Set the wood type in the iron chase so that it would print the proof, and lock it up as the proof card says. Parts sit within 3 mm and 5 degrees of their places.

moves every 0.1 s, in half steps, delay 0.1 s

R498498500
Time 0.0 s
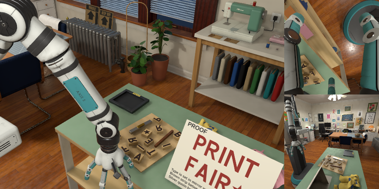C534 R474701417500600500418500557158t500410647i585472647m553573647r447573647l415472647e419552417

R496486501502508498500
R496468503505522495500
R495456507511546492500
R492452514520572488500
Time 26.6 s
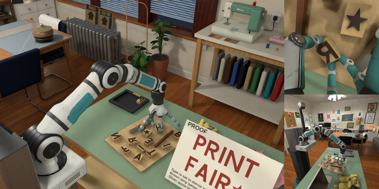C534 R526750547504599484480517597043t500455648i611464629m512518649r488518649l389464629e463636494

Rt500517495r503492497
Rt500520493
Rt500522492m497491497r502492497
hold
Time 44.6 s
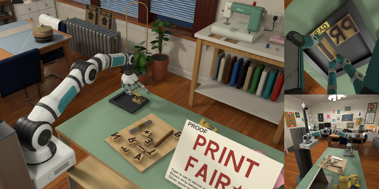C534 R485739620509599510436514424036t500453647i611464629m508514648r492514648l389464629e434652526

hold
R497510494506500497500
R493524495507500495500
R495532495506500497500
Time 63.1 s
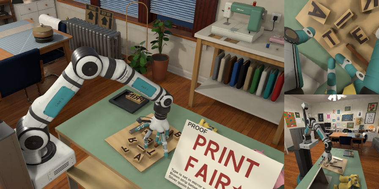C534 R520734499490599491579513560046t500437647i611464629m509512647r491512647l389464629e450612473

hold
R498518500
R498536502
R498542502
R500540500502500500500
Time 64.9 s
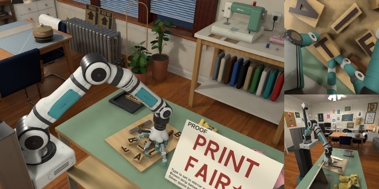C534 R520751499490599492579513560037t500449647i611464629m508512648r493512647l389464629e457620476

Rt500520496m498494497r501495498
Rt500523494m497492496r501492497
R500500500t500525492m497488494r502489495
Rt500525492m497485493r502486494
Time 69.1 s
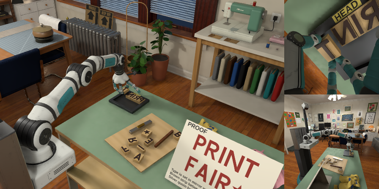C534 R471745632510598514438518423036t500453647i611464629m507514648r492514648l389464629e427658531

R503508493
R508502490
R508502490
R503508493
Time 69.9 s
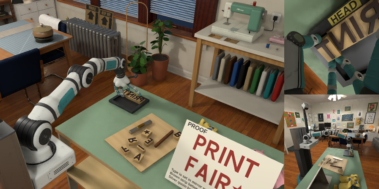C534 R473751631510598514438518423036t500453647i611464629m507514648r492514648l389464629e429662531

Rt500502499m499494497r501495497
Rt500504499m499491496r501491496
Rt500506498m499489495r501488494
Rt500510497m499486493r501485493
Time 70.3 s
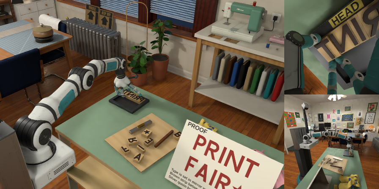C534 R473751631510598514438517423037t500451647i611464629m508513648r493513648l389464629e429663531

Rt500501499m504496498r497495498
Rt500496499m507503500r493503500
Rt500492499m506504500
Rt500489499m504505500r494503500
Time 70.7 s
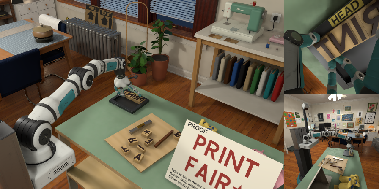C534 R473751631510598514438517423040t500448646i611464629m511514647r493513646l389464629e429664531

Rt500494500m502507500r494503500
Rt500501501m501507502r493504501
Rt500504501m500503501r492506502
Rt500504501m499500501r490510505
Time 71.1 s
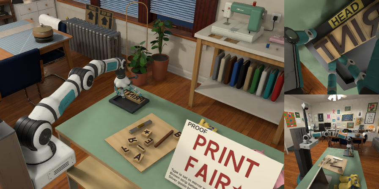C534 R473751632510598514438517423051t500442646i611464629m514521648r491515644l389464629e429664531

Rr490510505
Rr490511505
hold
Rr491511505
Rr490511505
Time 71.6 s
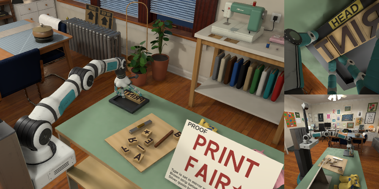C534 R474751632510598514438518423050t500445647i611464629m513520648r490518645l389464629e429664531

hold
R496492499r489510505
R496478499
R493462497r489508504
R493448497r488504504
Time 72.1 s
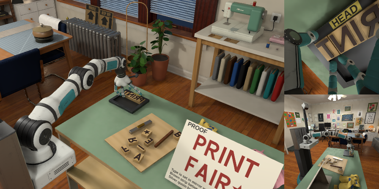C534 R473747632510598514438518423057t500445647i611464629m513520648r483525649l389464629e428661531

R505450483500504502500r497499501
R518460464501512504500t500501500m501501499r504496498
R537474434501526506500t500502500m502501499r506495497
R556486404499540508500m502501499r505496497
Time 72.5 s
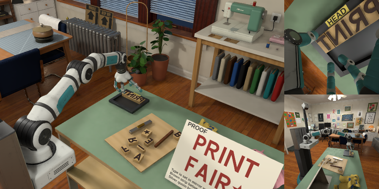C534 R477739625509599514430517430056t500446647i611464629m513520648r482524649l389464629e430648526

R565494388499548508500m502501499
R563498387499548508500
R560498385499548508500
R562496383498548509500
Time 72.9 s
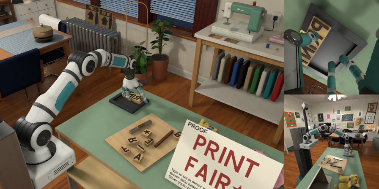C534 R491739600508599511409511460055t500447647i611464629m515521647r484521647l389464629e436634515

R562496383498548509500
R562498385497548507500
R563498387497546507500
R561498389497546507500
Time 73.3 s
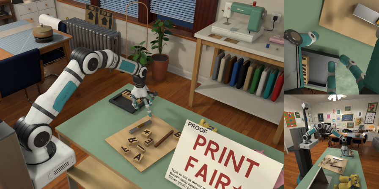C534 R505739576505600508400505495055t500447647i611464629m515521647r484521647l389464629e443626504

R561498389495548507500
R561500387495548505500
R560500385497548505500
R560500385497548505500
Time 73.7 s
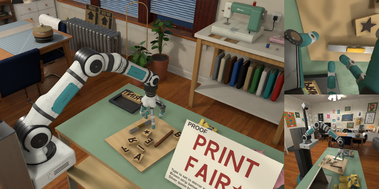C534 R519739551503600504405501531055t500447647i611464629m515521647r484521647l389464629e449623494

R562500385495548505500
R563502389494546503500
R547508414496536501500
R526512444496524501500
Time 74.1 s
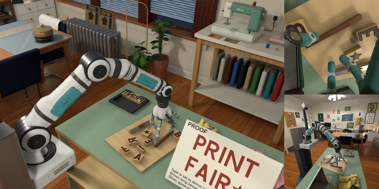C534 R532740529501600501420500561055t500447647i611464629m515521647r484521647l389464629e456623485

R511508474498512500500
R502502491
hold
hold
Rt500506500m498497500r503497500
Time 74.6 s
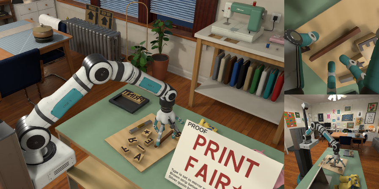C534 R533741525500600500424500565055t500447647i611464629m515521647r484521647l389464629e457624484

Rt500513502
Rt500513502
Rt500514501
Rt500517498
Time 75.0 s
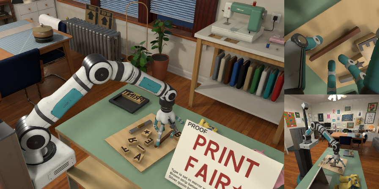C534 R533741525500600500424500565041t500461649i611464629m513519647r487519647l389464629e457624484

Rt500515498
Rt500510498
hold
hold
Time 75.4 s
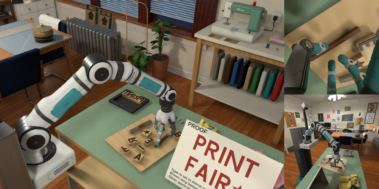C534 R533741525500600500424500565031t500475647i611464629m513518647r487518647l389464629e457624484

R498512498
R496526499
R498532500
R500530500
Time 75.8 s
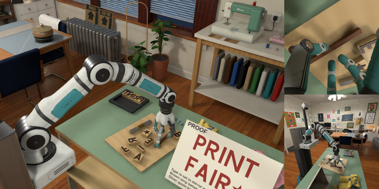C534 R533746525500600500424500565031t500476647i611464629m513518647r487518647l389464629e458626485

R498524498
R498516498500500500500
hold
hold
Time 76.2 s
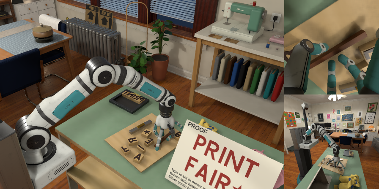C534 R533750525500600500424500565031t500476647i611464629m513518647r487518647l389464629e460629486

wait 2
Rt500508501m496495500r504495500
Rt500509501
Rt500509501m496495500r504495500
Rt500510499m496495500r504494499
